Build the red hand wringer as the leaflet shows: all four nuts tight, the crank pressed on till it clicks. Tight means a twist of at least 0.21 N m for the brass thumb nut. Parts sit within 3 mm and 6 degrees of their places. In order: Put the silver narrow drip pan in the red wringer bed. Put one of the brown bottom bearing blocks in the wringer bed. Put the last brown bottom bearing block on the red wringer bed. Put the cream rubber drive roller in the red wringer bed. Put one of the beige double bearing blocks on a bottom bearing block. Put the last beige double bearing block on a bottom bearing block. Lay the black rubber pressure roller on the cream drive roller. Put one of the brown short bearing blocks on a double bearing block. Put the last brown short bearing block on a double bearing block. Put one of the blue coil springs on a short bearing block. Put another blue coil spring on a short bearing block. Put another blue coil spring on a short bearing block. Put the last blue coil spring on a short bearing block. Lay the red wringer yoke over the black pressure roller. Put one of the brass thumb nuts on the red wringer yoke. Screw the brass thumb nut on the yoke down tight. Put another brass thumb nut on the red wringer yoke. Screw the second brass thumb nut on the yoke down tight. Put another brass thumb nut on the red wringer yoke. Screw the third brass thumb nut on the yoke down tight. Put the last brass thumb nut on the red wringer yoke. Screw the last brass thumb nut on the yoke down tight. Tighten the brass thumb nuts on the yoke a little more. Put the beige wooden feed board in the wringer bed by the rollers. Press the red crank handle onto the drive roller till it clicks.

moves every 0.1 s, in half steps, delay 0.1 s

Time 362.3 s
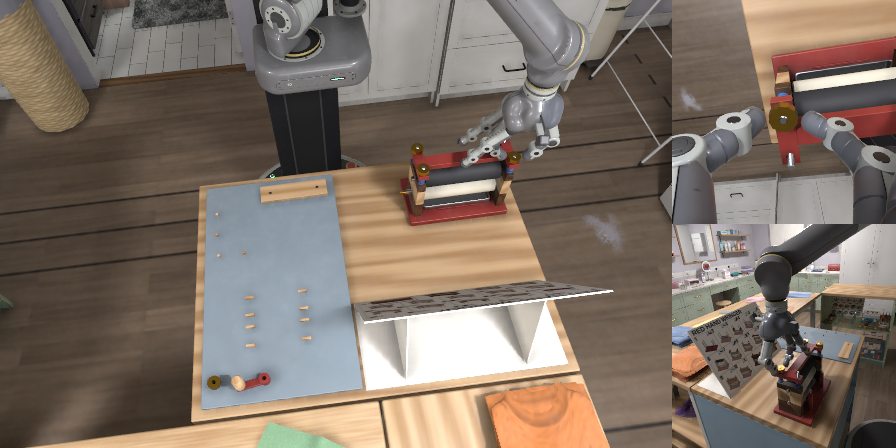C557 R587714431501600500400501500032t500471676i530611668m500527678r470610669e519606491

R499500498500400500500i500511491m500501500
R499500498500398500500i500508493r500505496
R500498500500396500500r500507494
R500498500501398502500i500502498
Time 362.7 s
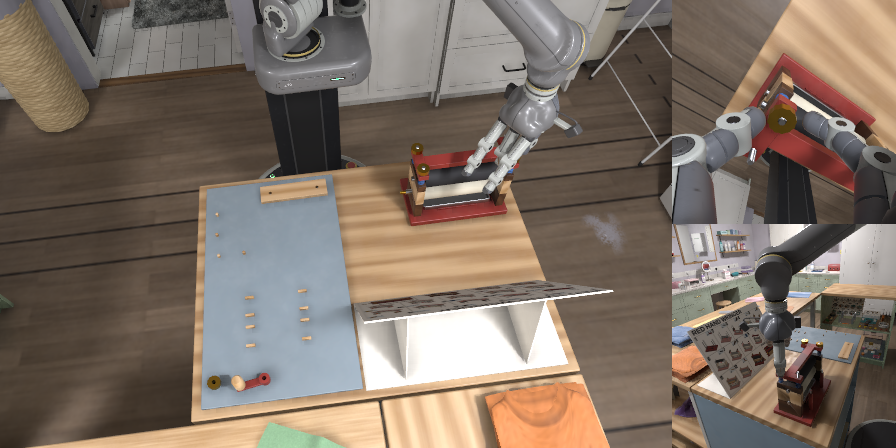C557 R587714430501600499429500429033t500471676i530623658m500528678r470620661e516606487

R500500500500398500500
R500502500500398500500r500502498
R498500501500398500500
R500498500500398500500r500502498
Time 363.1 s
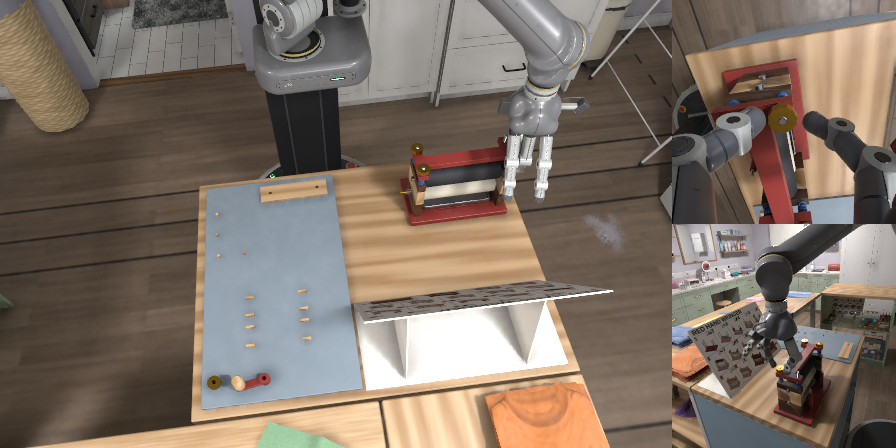C557 R587714430501600500502500400034t500471676i530624657m500528678r470623659e512606482

R500498500501398502500r500503497
R501500502501400502500
R501500502500400500500
R501500502500398500500
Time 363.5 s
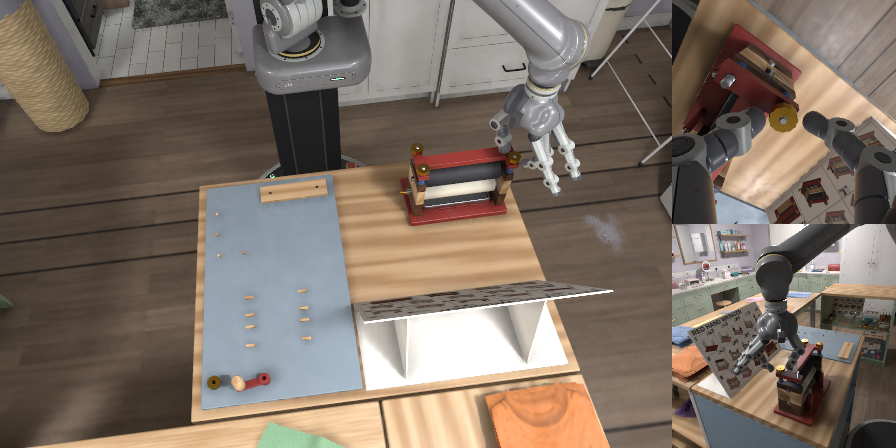C557 R588714430500600500572500431034t500471676i530624657m500528678r470622659e509607478

R500500500500398500500
R500500500500398500500
R500500500500398500500
R498500501500398500500
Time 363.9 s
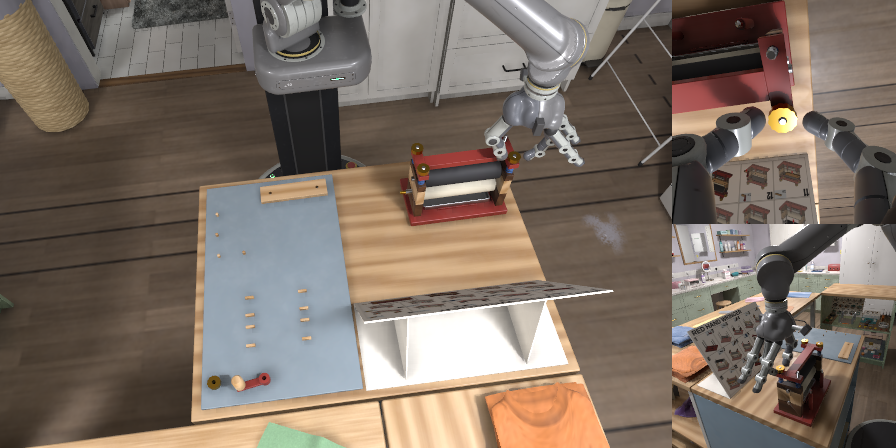C557 R588714430500600500600500504034t500471676i530624657m500528678r470622659e506607473

R498500501500398500500
R500500500498398501500
R500500500498398501500
R500500500501398502500
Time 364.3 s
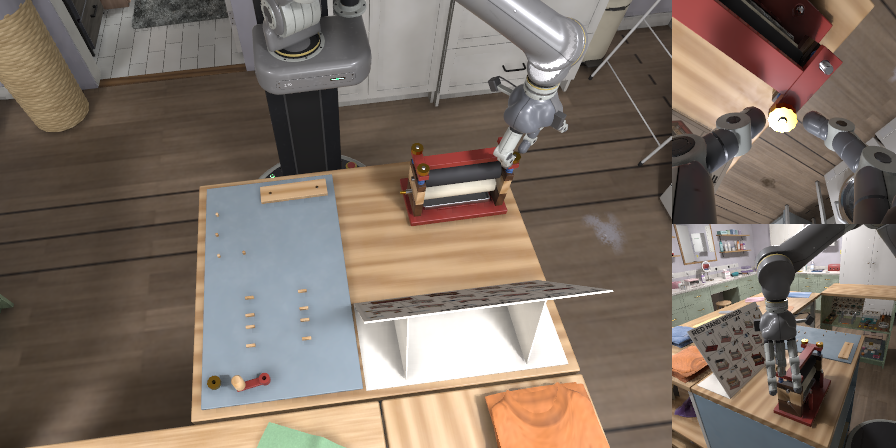C557 R588714431500600499567501575034t500471676i530624657m500528678r470622659e503609469

R499500498501400502500
R499500498500400500500
R498498501500408500500
R498500501500446500500
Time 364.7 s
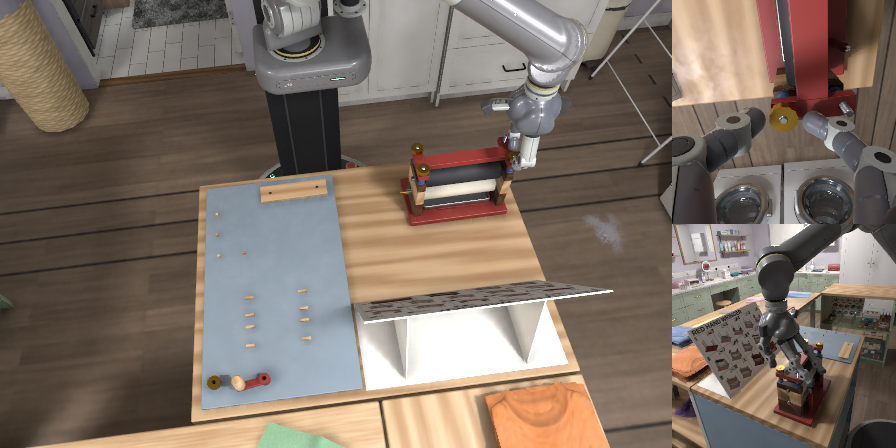C557 R588714431500600499495501600034t500471676i530624657m500528678r470622659e501611465

R500500500
R500500500500500500500
hold
Rt500505500m500496500r500503498
hold
